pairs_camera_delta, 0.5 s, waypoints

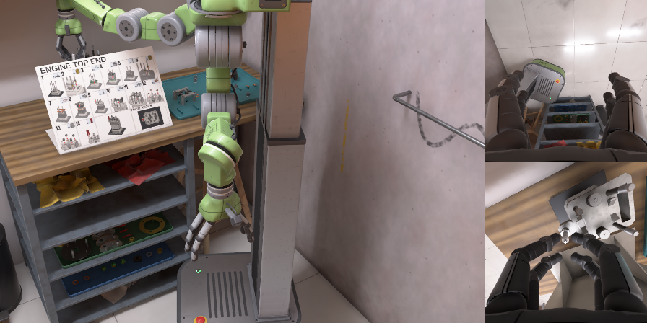R -636 -394 2005, -2 84 54, 98 -9 18, 15, tips 18 -15 146, 18 16 147, -18 15 146, -18 -15 146. L -54 194 1281, -3 84 54, -89 23 -40, 126, tips 18 74 147, 18 -74 147, -18 -74 147, -18 74 147. Base. Camera 1782, 2 -84 -54

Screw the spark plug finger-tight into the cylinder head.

R: position x=+0 y=+0 z=+0 grip=-9 thumb thumb_x=+0 thumb_y=+2 thumb_z=+0 index index_x=+0 index_y=-5 index_z=+0 middle middle_x=+0 middle_y=-7 middle_z=+1 ring ring_x=+0 ring_y=+7 ring_z=+1 | L: position x=+0 y=+0 z=+0 rotation rx=+0.1 ry=+0.0 rz=+0.0 | base forward=+0 left=+0 turn_left=+0.0
